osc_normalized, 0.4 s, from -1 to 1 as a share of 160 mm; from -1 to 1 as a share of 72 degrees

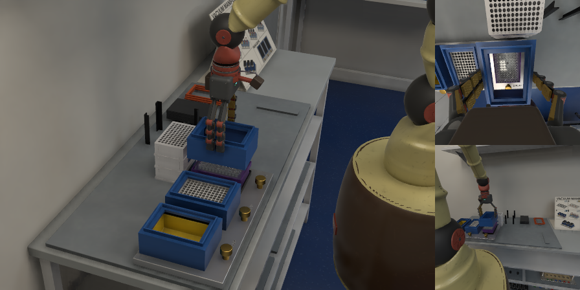R 506 -61 1027, -1 0 -100, -25 -97 0, 112. Base. Camera 443 1133 1752, 5 -84 -53, -100 -8 3

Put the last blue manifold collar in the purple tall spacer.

[-0.005, 0.005, -0.090, 0.001, -0.002, 0.000, -0.59, 0.000, 0.000, 0.000]
